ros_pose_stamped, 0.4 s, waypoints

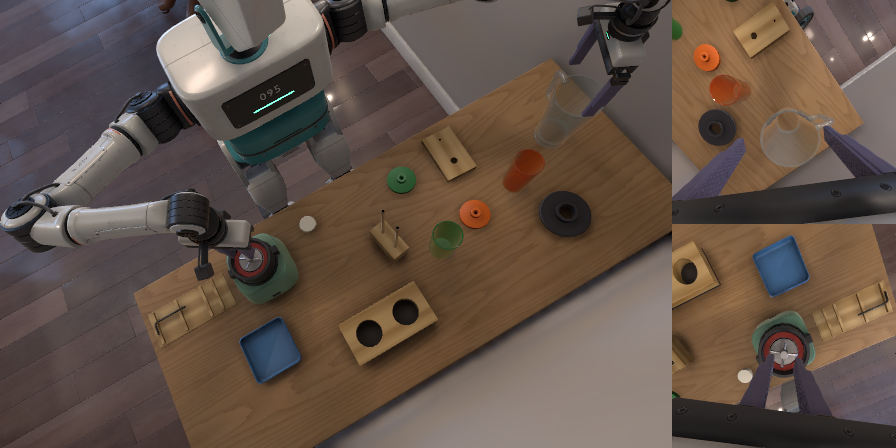R 370 -228 214, 0 0 -100, -55 -84 0, 32. L 436 623 240, -1 -1 -100, -88 47 0, 128. Base. Camera 712 -65 1067, -32 6 -95, 49 87 -11
right_pose: {position: {x: 0.3698, y: -0.2282, z: 0.2138}, orientation: {x: 0.959, y: -0.285, z: 0.000, w: 0.002}}
right_gripper: {position: 0.0319}
left_pose: {position: {x: 0.4363, y: 0.6227, z: 0.2402}, orientation: {x: 0.515, y: -0.857, z: 0.004, w: 0.006}}
left_gripper: {position: 0.1276}
base: {forward: 0.0000, left: 0.0000, turn_left: 0.000}

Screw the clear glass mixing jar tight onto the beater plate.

right_pose: {position: {x: 0.3697, y: -0.2283, z: 0.2139}, orientation: {x: 0.959, y: -0.285, z: 0.000, w: 0.002}}
left_pose: {position: {x: 0.4389, y: 0.6404, z: 0.2305}, orientation: {x: 0.555, y: -0.832, z: -0.001, w: 0.002}}
base: {forward: -0.0001, left: 0.0000, turn_left: 0.000}
